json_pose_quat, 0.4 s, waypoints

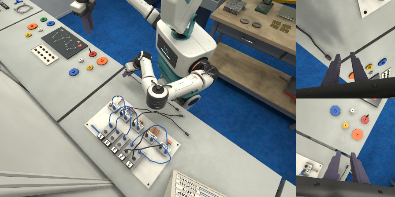R 477 -302 1222, 9 -9 -99, -76 -65 -1, 27. L 365 -123 951, 36 -41 -84, 93 12 34, 27. Base. Camera 527 524 1767, -23 -44 -87, -89 45 0
{"right": {"position": [0.477, -0.302, 1.222], "rotation": [0.023, 0.906, -0.419, 0.059], "gripper": 0.027}, "left": {"position": [0.365, -0.123, 0.951], "rotation": [0.284, 0.662, 0.693, -0.026], "gripper": 0.027}, "base": [0.000, 0.000, 0.000]}

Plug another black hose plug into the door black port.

{"right": {"position": [0.477, -0.302, 1.221]}, "left": {"position": [0.328, -0.182, 0.915], "rotation": [0.343, 0.543, 0.734, -0.220]}}
